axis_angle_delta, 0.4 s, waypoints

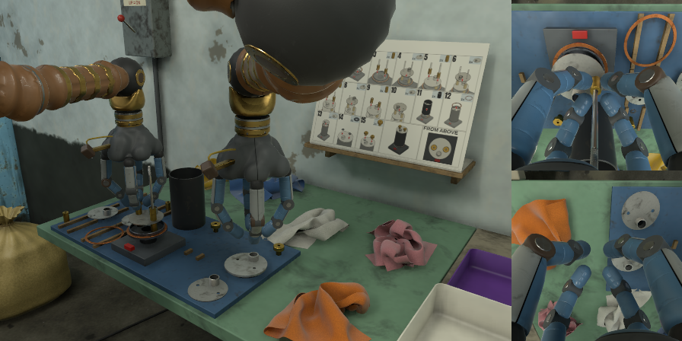R 509 -322 169, 0 0 -100, 70 71 0, 30, tips 0 -25 179, 25 0 178, 0 25 178, -24 0 178. L 520 30 130, 0 0 -100, -71 70 0, 22, tips 0 20 178, 21 -1 178, 0 -22 179, -21 0 179. Base. Camera -64 -776 540, 74 58 -33, 61 -79 0

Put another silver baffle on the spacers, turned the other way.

right position: 0.0 0.0 0.0; gripper: 3.0; thumb: 0.0 0.0 0.0; index: 0.0 0.0 0.0; middle: 0.0 0.0 0.0; ring: 0.0 0.0 0.0
left position: 0.0 -0.1 1.4; gripper: 2.6; thumb: 0.0 0.1 0.0; index: 0.2 0.0 0.0; middle: 0.0 -0.2 0.0; ring: -0.2 0.0 0.0
base: 0.0 0.0 0.0
